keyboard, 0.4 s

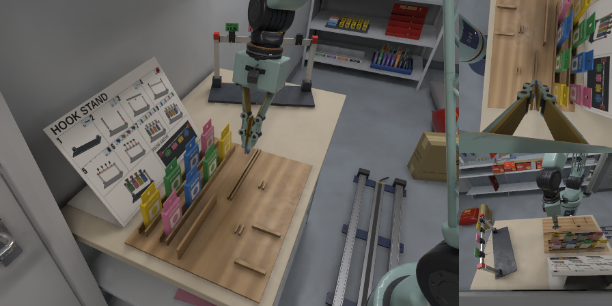R 61 563 724, -11 98 -18, -88 -1 48, 3. Base. Camera 1529, 1 64 76, 100 -1 0

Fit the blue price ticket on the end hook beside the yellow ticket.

> d30 r45 w75 e12 x3
